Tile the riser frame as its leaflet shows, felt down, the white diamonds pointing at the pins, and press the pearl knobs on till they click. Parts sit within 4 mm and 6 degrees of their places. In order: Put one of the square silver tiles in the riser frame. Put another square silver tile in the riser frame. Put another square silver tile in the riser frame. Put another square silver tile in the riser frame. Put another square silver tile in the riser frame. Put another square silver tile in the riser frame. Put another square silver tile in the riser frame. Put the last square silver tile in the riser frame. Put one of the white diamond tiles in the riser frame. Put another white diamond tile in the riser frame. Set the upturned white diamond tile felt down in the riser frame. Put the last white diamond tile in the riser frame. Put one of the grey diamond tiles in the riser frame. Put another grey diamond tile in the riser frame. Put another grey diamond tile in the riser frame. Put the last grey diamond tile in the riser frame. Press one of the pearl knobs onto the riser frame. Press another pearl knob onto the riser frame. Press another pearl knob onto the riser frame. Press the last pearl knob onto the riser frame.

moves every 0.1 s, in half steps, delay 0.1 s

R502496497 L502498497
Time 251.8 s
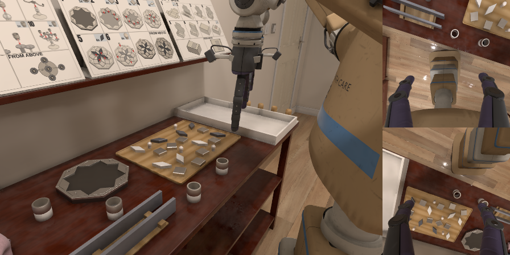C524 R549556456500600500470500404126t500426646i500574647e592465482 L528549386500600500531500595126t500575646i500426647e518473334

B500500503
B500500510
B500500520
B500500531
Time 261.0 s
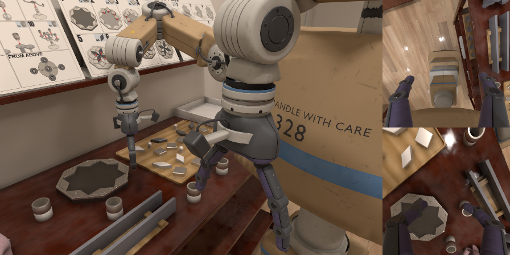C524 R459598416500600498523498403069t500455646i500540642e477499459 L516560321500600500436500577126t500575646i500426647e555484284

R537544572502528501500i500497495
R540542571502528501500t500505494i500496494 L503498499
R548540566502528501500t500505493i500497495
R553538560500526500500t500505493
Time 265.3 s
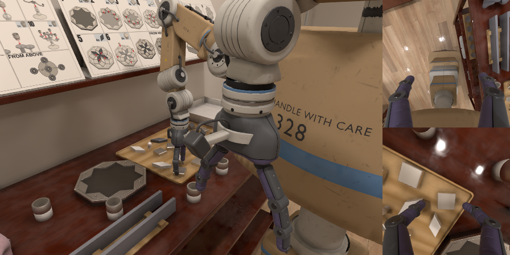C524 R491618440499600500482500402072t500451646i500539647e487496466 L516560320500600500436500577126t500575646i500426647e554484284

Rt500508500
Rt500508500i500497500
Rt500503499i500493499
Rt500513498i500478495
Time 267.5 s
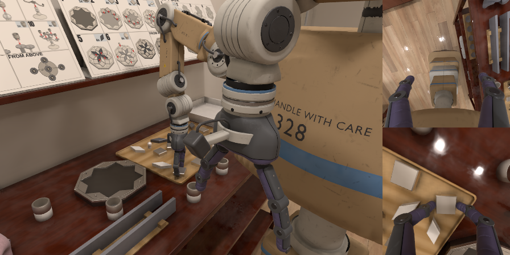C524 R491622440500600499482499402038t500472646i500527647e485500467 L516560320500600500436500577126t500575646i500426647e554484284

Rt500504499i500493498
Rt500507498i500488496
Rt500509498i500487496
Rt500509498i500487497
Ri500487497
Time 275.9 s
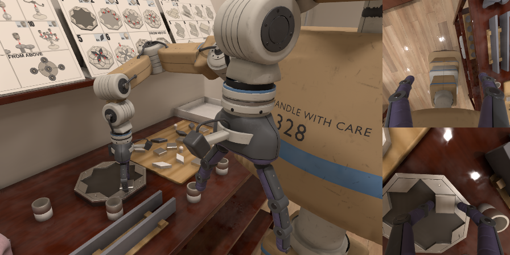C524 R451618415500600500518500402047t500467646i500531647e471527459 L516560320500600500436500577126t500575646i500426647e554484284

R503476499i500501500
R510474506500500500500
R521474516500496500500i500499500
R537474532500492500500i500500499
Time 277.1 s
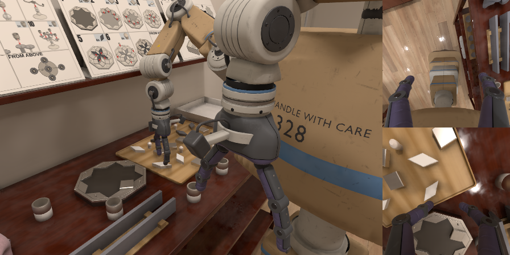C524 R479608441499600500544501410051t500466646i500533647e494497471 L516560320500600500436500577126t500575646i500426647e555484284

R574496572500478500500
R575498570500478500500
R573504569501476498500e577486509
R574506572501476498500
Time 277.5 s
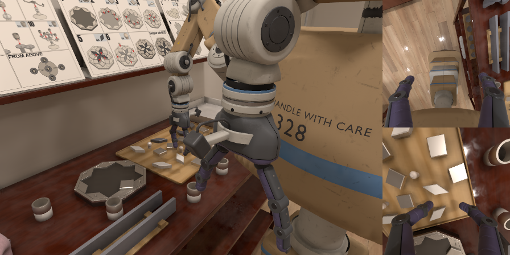C524 R495609458499600500559500420052t500466646i500534647e515488473 L516560320500600500436500577126t500575646i500426647e555484284

R575508570500476500500e548484497
R573512567500480500500e513484494
R562522556501484498500e488500500
R549530544501488498500e486518508
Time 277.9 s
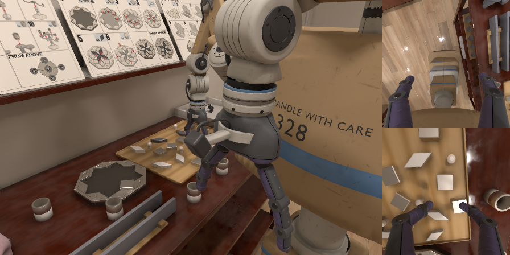C524 R508612470500600500569500428052t500466646i500534647e521486473 L516560320500600500436500577126t500575646i500426647e554484284

R533528528
R519522515
R510518506
R504516500
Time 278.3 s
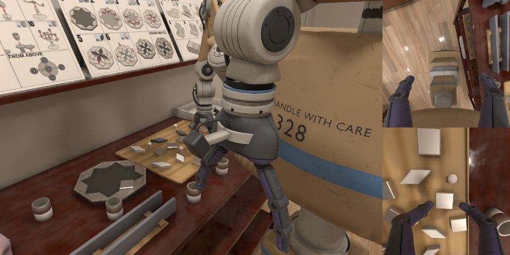C524 R514618476500600500572500431052t500466646i500534647e520491475 L516560320500600500436500577126t500575646i500426647e555484284

R500514500
R500512500
R502508501
hold
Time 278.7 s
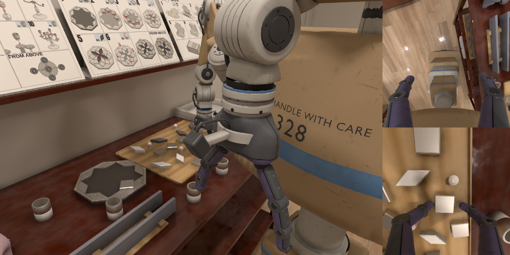C524 R514621476500600500572500431052t500466646i500534647e519494477 L516560320500600500436500577126t500575646i500426647e555484284

R503498499
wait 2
R500500500
R499502502
R501502503
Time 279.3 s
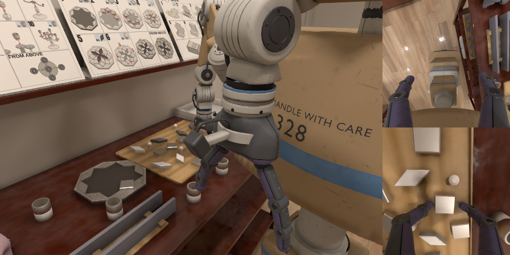C524 R513622476500600500572500431052t500466646i500534647e519494477 L516560320500600500436500577126t500575646i500426647e555484284

hold
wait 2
Rt500505500i500495500
hold
Rt500505500i500495500
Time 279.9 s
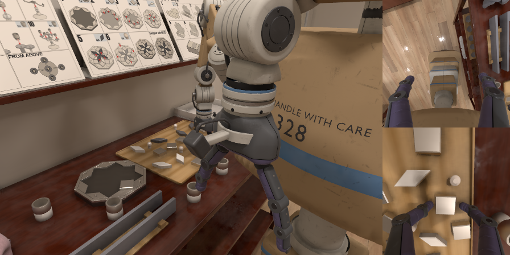C524 R513622476500600500572500431050t500466646i500533647e519495477 L516560320500600500436500577126t500575646i500426647e555484284

Rt500506500i500495500
Rt500506500i500495500
Rt500506500i500495500
Rt500503499i500496499
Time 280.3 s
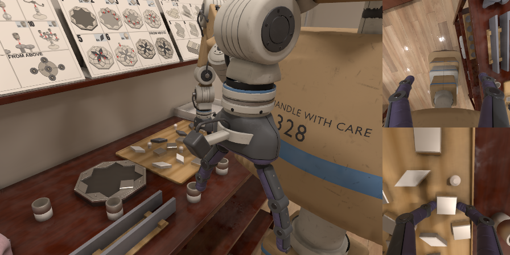C524 R513622476500600500572500431038t500474647i500528647e519495477 L516560320500600500436500577126t500575646i500426647e555484284

Rt500505498i500491497
Rt500509497i500486496
Ri500486496
Rt500510497
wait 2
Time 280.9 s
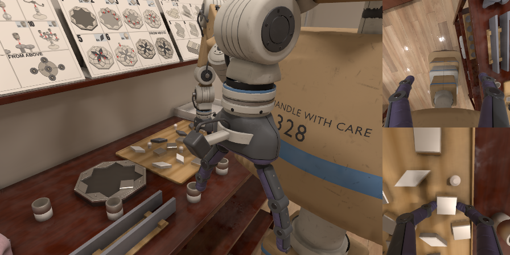C524 R513622476500600500572500431036t500474646i500527646e519495477 L516560320500600500436500577126t500575646i500426647e555484284

R503490499i500486496
R503484499
R501476498
R499470497
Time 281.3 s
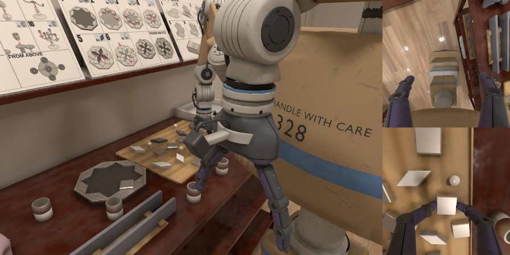C524 R513620476500600500572500431036t500474646i500527646e519492476 L516560320500600500436500577126t500575646i500426647e555484284

R493466492
R484466484
R465464473499498502500
R447464468499496502500
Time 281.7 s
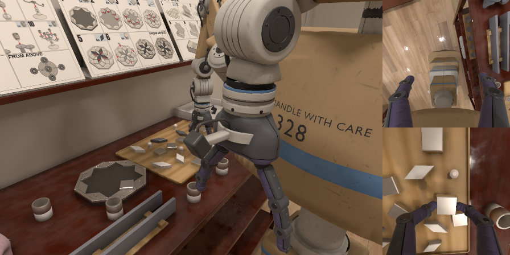C524 R511614474500600500572500431036t500474646i500527646e519488473 L516560320500600500436500577126t500575646i500426647e555484284

R431472463500494500500
R422484463500494500500
R418488462499494502500
R419488465499494502500
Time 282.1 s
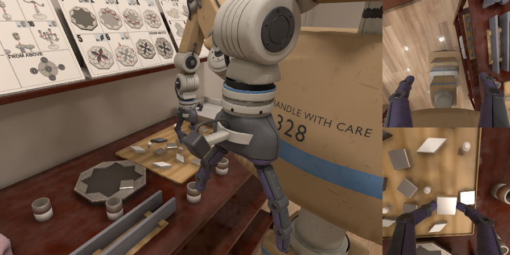C524 R495609467500600500575500434036t500474646i500527646e510484470 L516560320500600500436500577126t500575646i500426647e555484284

R421492462500494500500
R425496458500494500500
R429496446499494502500e455526498
R435496436
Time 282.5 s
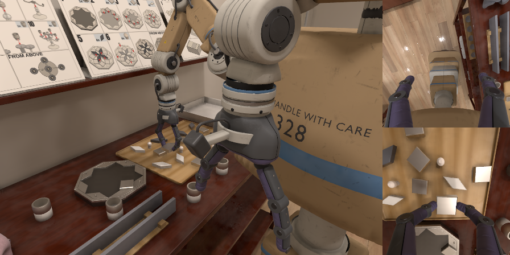C524 R479608459501600500578500437036t500474646i500527646e500486467 L516560320500600500436500577126t500575646i500426647e555484284

R441498430501496503500
R446502425502494501500
R451504424500494500500
R453508425499494502500
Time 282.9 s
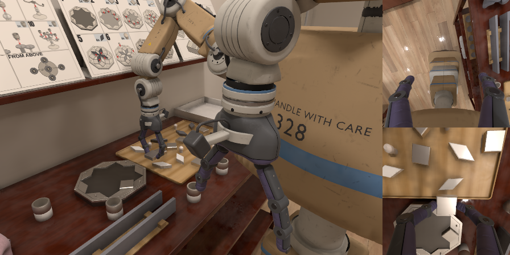C524 R465609442500600500580500440036t500474646i500527646e487495466 L516560320500600500436500577126t500575646i500426647e554484284

R451512436499496502500
R453516448
R464518466500498500500
R478518478
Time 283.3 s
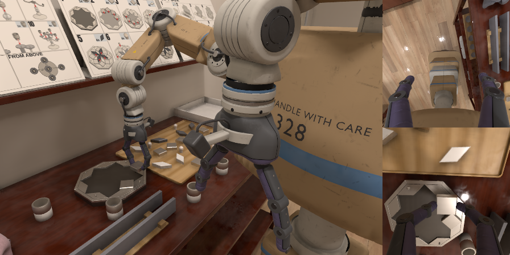C524 R455613431500600500582500442036t500474646i500527646e479507464 L516560320500600500436500577126t500575646i500426647e554484284

R490518490
R499516497
R503514499
R503510499
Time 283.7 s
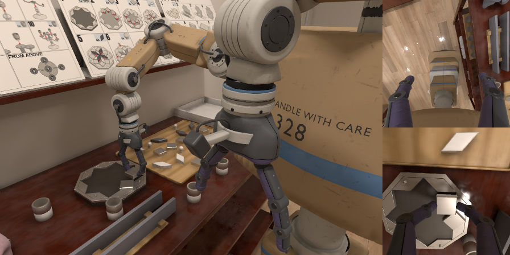C524 R453617430500600500582500442036t500474646i500527646e477512463 L516560320500600500436500577126t500575646i500426647e555484284

R503504499
hold
hold
hold
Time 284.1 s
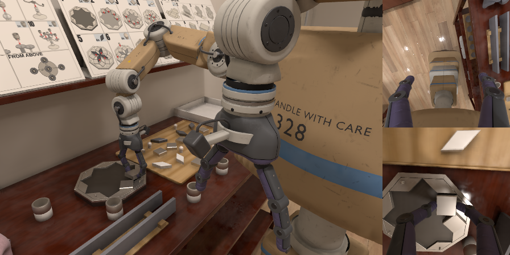C524 R453618430500600500582500443036t500474646i500526646e476513463 L516560320500600500436500577126t500575646i500426647e554484284

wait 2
Re496496495
Re492486491
Re489482487
Re488478484
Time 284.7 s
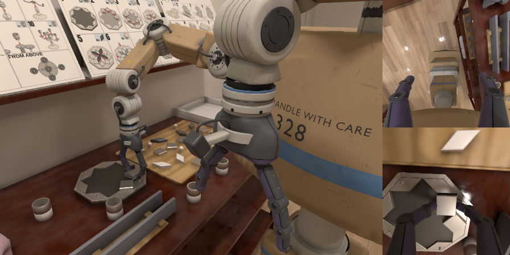C524 R453618430500600500582500443036t500474646i500526646e476511462 L516560320500600500436500577126t500575646i500426647e554484284

Re488476481
Re487474479
Re486474476
R502494501
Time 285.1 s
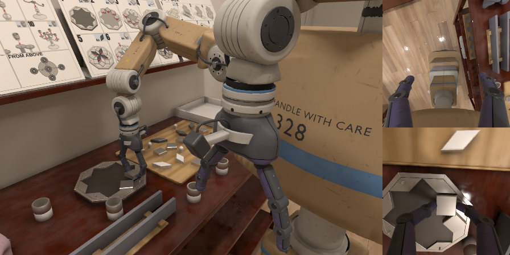C524 R453618430500600500582500443036t500474646i500526646e473505458 L516560320500600500436500577126t500575646i500426647e554484284

R503492502
R502494501509500496500e489512491
R501496498519500490500
R498498499523502488500e462532465
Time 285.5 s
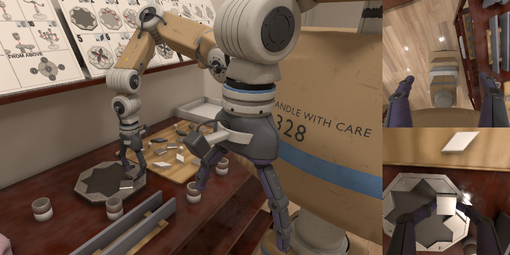C524 R453617430501600502582500443036t500474646i500526646e471503456 L516560320500600500436500577126t500575646i500426647e555484284

R500498500523502488500
R504500498516500493500
R505498496506500497500
hold
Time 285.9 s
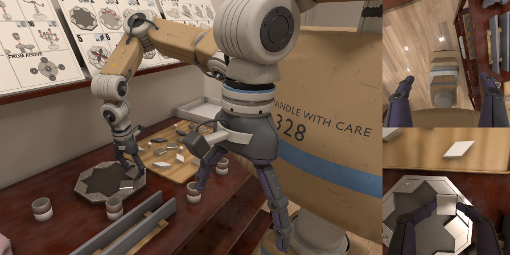C524 R453618430509598517582502442036t500474646i500526646e464507447 L516560320500600500436500577126t500575646i500426647e554484284

hold
hold
hold
R502494504493500505500
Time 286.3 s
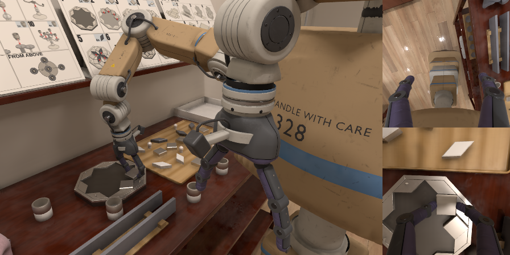C524 R453618430509598517581502442036t500474646i500526646e464507447 L516560320500600500436500577126t500575646i500426647e555484284

R502496504488500509500
R505498503485500510500
R506498501486500508500e530512540
hold
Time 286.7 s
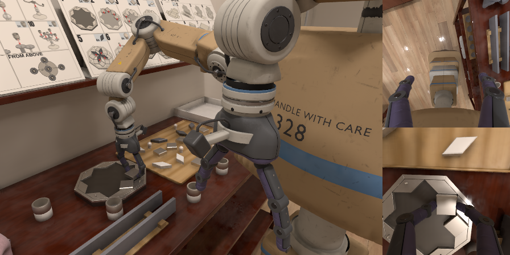C524 R453618430503600508581502442036t500474646i500526646e470509457 L516560321500600500436500577126t500575646i500426647e555484284

R505496498
hold
hold
hold
hold
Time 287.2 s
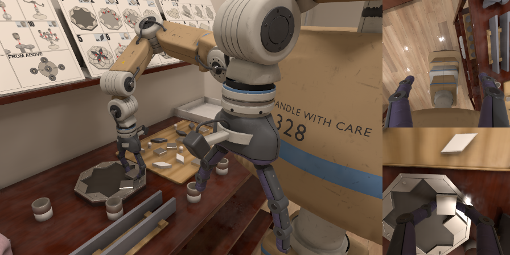C524 R453618430503600507581501442036t500474646i500526646e471510457 L516560320500600500436500577126t500575646i500426647e555484284

hold
R503496502
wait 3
R504496500500498500500
hold
hold
